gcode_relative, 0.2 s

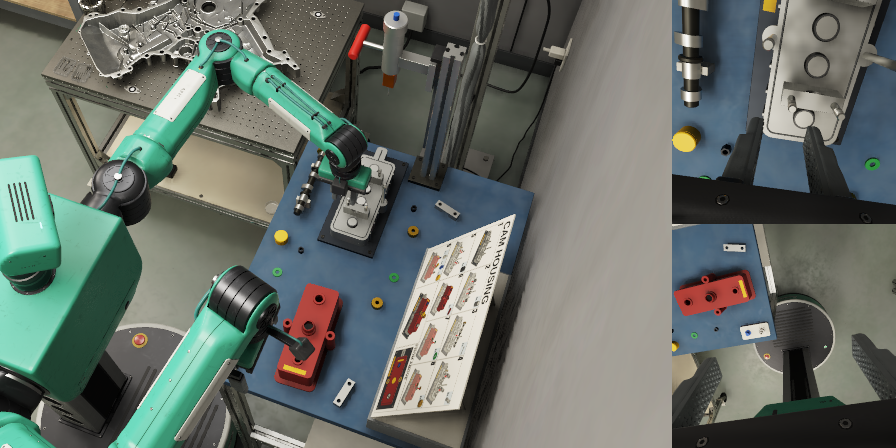R 501 -18 523, 0 0 -100, 0 -100 0, 110. L 463 516 131, 0 0 -100, 100 0 0, 34. Base. Camera 747 -351 1672, -16 45 -88, 94 34 1

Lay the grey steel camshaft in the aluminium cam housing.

T1 G91 G1 X-0.3 Y0.0 Z0.1
T2 G91 G1 X-37.9 Y25.1 Z3.4 A-0.1 B-0.2 C0.0 S46.3
